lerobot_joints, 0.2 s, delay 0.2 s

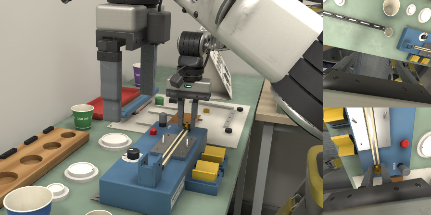R joints 77 32 -86 121 -101 93 -7, 335 -76 906, 0 0 -100, 100 9 0, 21. L joints 158 86 -127 116 -71 115 -147, 302 394 1112, 0 0 -100, 0 -100 0, 110. Torso joints 407. Base. Camera 122 837 1261, 28 -90 -32, -95 -31 4
{"right_j1.pos": 76.7, "right_j2.pos": 32.1, "right_j3.pos": -85.7, "right_j4.pos": 120.9, "right_j5.pos": -101.0, "right_j6.pos": 93.3, "right_j7.pos": -6.8, "right_grip.pos": 19, "left_j1.pos": 157.5, "left_j2.pos": 85.6, "left_j3.pos": -126.7, "left_j4.pos": 115.9, "left_j5.pos": -71.4, "left_j6.pos": 115.3, "left_j7.pos": -147.0, "left_grip.pos": 100, "t1.pos": 406.7, "forward.pos": 0.0, "left.pos": 0.0, "turn_left.pos": 0.0}

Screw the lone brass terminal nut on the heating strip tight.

{"right_j1.pos": 74.6, "right_j2.pos": 32.2, "right_j3.pos": -83.4, "right_j4.pos": 120.4, "right_j5.pos": -102.0, "right_j6.pos": 95.0, "right_j7.pos": 24.8, "right_grip.pos": 16, "left_j1.pos": 157.5, "left_j2.pos": 85.6, "left_j3.pos": -126.6, "left_j4.pos": 116.0, "left_j5.pos": -71.4, "left_j6.pos": 115.3, "left_j7.pos": -146.9, "left_grip.pos": 100, "t1.pos": 406.7, "forward.pos": 0.0, "left.pos": 0.0, "turn_left.pos": 0.0}
